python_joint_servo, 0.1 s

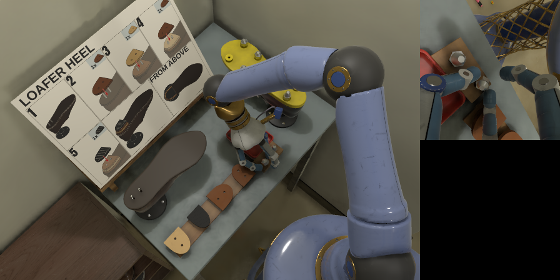R joints 41 53 41 101 -34 81 -104, 373 -98 44, -62 -2 -79, -42 85 31, 30, tips 0 -22 147, 20 11 147, -20 11 147. Torso joints 514. Base. Camera 206 227 1008, 30 -26 -92, -74 -68 -5
arm.servo_j([0.712, 0.930, 0.711, 1.756, -0.593, 1.416, -1.814])
arm.gripper.move(0.030)
arm.move_thumb(0.000, -0.022, 0.147)
arm.move_index(0.020, 0.011, 0.147)
arm.move_middle(-0.020, 0.011, 0.147)
torso.move(0.514)
base.move(0.000, 0.000, 0.000)

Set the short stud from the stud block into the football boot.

arm.servo_j([0.713, 0.931, 0.711, 1.757, -0.593, 1.415, -1.815])
arm.gripper.move(0.026)
arm.move_thumb(0.000, -0.019, 0.148)
arm.move_middle(-0.018, 0.010, 0.147)
